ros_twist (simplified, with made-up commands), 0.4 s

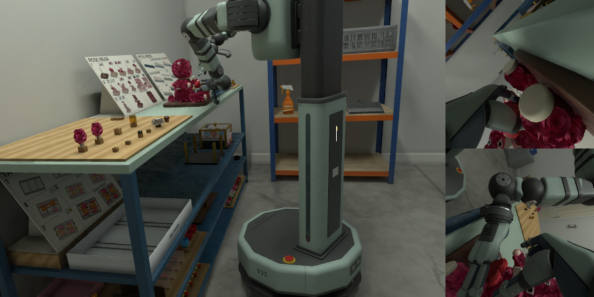R 549 -26 930, 39 23 -89, -49 87 1, 60, tips 13 -10 103, 13 88 104, 5 37 63, -9 34 56. L 586 -4 858, 86 49 -12, -50 87 -3, 51, tips 17 -27 105, 18 -55 106, 4 -127 87, -15 -120 83. Base. Camera -676 1108 1026, 67 -68 -28, -72 -69 -7

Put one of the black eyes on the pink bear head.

right_twist: {linear: {x: 0.026, y: 0.013, z: -0.043}, angular: {x: 0.00, y: 0.00, z: 0.00}}
right_gripper: {position: 0.049}
right_thumb: {thumb_x: 0.000, thumb_y: 0.008, thumb_z: 0.000}
right_index: {index_x: 0.000, index_y: -0.016, index_z: 0.001}
right_middle: {middle_x: 0.000, middle_y: 0.000, middle_z: 0.000}
right_ring: {ring_x: 0.000, ring_y: 0.000, ring_z: 0.000}
left_twist: {linear: {x: 0.000, y: 0.001, z: 0.000}, angular: {x: 0.00, y: 0.00, z: 0.00}}
left_gripper: {position: 0.048}
left_thumb: {thumb_x: 0.000, thumb_y: 0.000, thumb_z: 0.000}
left_index: {index_x: 0.000, index_y: 0.000, index_z: 0.000}
left_middle: {middle_x: 0.000, middle_y: 0.000, middle_z: 0.000}
left_ring: {ring_x: 0.000, ring_y: 0.000, ring_z: 0.000}
cmd_vel: {linear: {x: 0.000, y: 0.000}, angular: {z: 0.000}}
